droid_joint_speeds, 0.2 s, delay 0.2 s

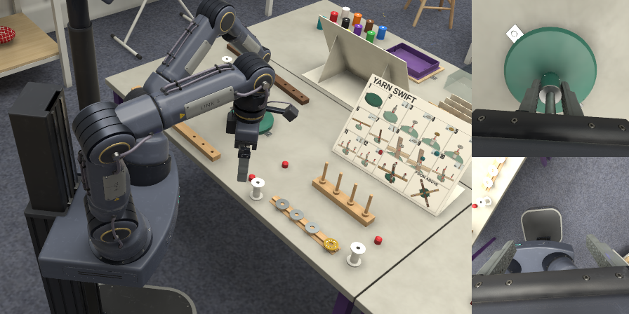R joints -23 7 12 86 -18 99 34, 355 -127 439, 0 0 -100, 0 -100 0, 110. L joints 36 38 -22 83 2 45 39, 363 584 60, 0 0 -100, 100 3 0, 31. Torso joints 593. Base. Camera 357 -1062 1260, -2 75 -66, 99 8 7

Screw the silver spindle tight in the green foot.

[0.00, 0.00, 0.00, 0.00, 0.00, 0.00, 0.00, 0.00, 0.31, -0.05, 0.47, 0.02, -0.41, 0.01, -1.76, 1.00, 0.000, 0.000, 0.000, 0.00]
